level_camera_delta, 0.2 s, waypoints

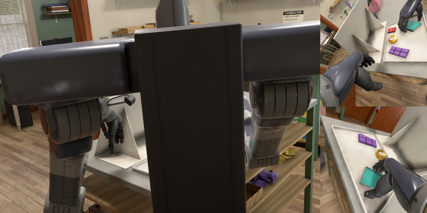R 122 517 1156, 0 100 0, -99 0 11, 79, tips 15 0 124, 21 94 126, 4 94 125, -13 94 122, -27 93 108. L -177 397 1014, 0 100 0, -15 0 -99, 69, tips 15 -5 125, 21 -89 126, 4 -89 125, -13 -90 122, -27 -90 109. Base. Camera 1385, -2 27 96, 100 9 0

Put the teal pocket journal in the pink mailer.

R500500500500500500483t500512500i500489500m500488500r500488500l500488502 L500500500500500500501t500500500i500500500m500500500r500500500l500499500 B500500500
